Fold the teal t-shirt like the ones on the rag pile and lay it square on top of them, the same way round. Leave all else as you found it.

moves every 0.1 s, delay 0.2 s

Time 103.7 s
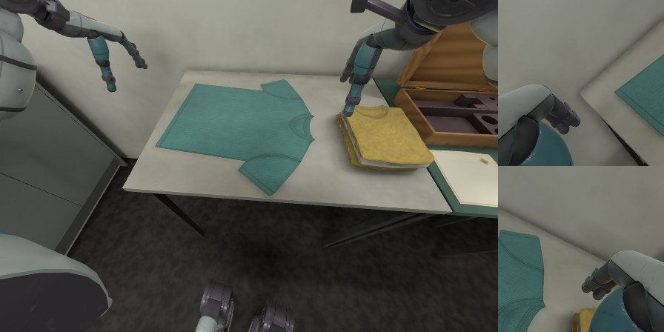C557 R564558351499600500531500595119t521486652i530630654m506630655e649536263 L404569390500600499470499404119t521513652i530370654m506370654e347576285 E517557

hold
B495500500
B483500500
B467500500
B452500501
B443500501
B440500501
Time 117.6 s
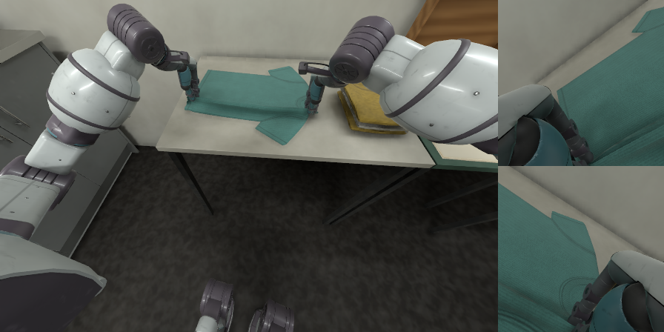C557 R555589377500600502518498598000t521549653i532564655m507555651e639552274 L451590396500600502482502402000t521454653i530437655m506440653e368590304 E517557

R500485503e500490503 L501485503501500500500
R501485503501500500500 L500485503501500500500
R501485503502500500500 L500486503502500500500
R500487503 L500486503
R500487503501500500500 L501488503501500500500
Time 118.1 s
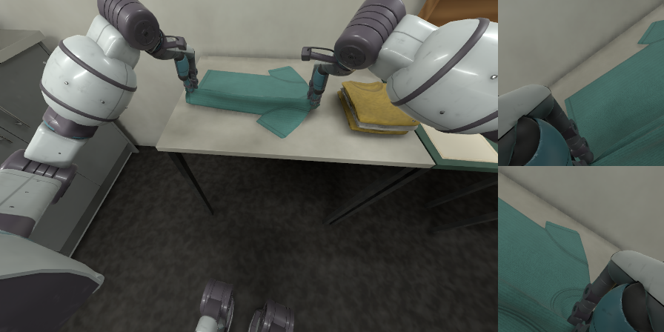C557 R556581378501600504518496598000t521549653i532564655m507555651e639549276 L451582398501600504482504402000t521454653i530437655m506439653e370588307 E517557

R500489503 L500489503
R501491502501500500500 L500491502501500500500
R500495501 L500494501
R500498500
hold
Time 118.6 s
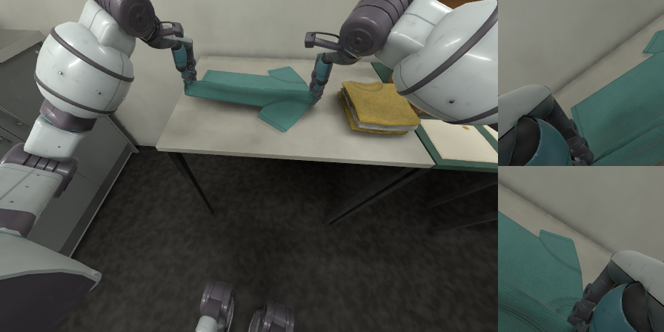C557 R556575380501600506518494598000t521549653i532564655m507555651e638546276 L451576399501600506482506402000t521454653i530437655m506439653e371586310 E517557

hold
hold
hold
R501493503 L500493501
R502486507501499499500 L501486502501499500500
R503480509502499499500e500488503 L501481503502499499500
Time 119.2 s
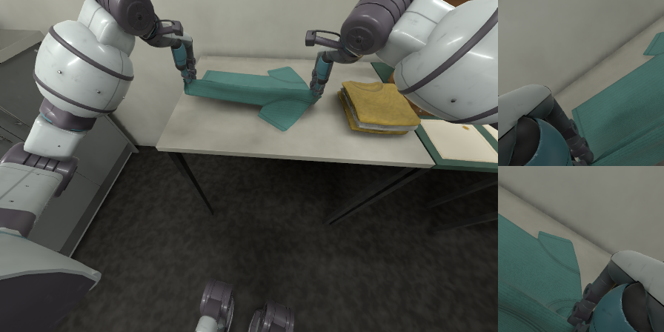C557 R556575380501600506518494598000t521549653i532564655m507555651e638546277 L451575399501600507482507402000t521454653i530437655m506439653e371586310 E517557

R503481509502499500500e500488502 L501481502502499499500
R503478509503499500500 L501479502502499500500
R503478509503498500500 L501477502502498500500
R503477509503498499500 L502477502503498500500
R503476509 L501476502
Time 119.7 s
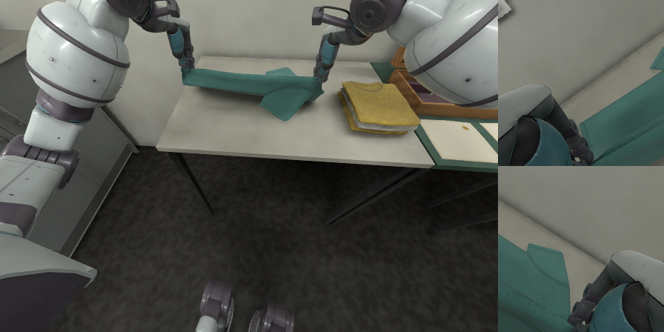C557 R557565385501600510516490598000t521549653i532564655m507555651e638542278 L452566401502600510484510402000t521454653i530437655m506439653e373583314 E517557

R503475509503499500500 L501476501503499500500
R503475508503499500500 L501475502503499499500
R503475507503498499500e500487502 L502474501503498499500
R502474507503498499500e500485502 L501474501502498500500
R502474506503498500500 L501474500503498500500
